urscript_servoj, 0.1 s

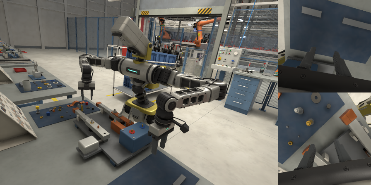R joints 81 75 -88 139 -96 87 9, 290 -253 140, 0 1 -100, -81 58 1, 48. L joints 116 79 -119 105 -86 85 -72, 389 413 167, 0 0 -100, 100 -9 0, 45. Torso joints 426. Base. Camera 865 646 588, -75 -57 -34, -63 77 10
servoj([1.4196, 1.3086, -1.5313, 2.4205, -1.6678, 1.5219, 0.1643]) # right
rq_move(145) # right
servoj([2.0221, 1.3866, -2.0800, 1.8251, -1.5058, 1.4900, -1.2487]) # left
rq_move(150) # left
set_torso([0.426])
set_base([0.000, 0.000, 0.0000])

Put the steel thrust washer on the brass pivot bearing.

servoj([1.3496, 1.5209, -1.5564, 2.4102, -1.7261, 1.4442, -0.0932]) # right
servoj([2.0216, 1.3853, -2.0801, 1.8239, -1.5061, 1.4899, -1.2486]) # left
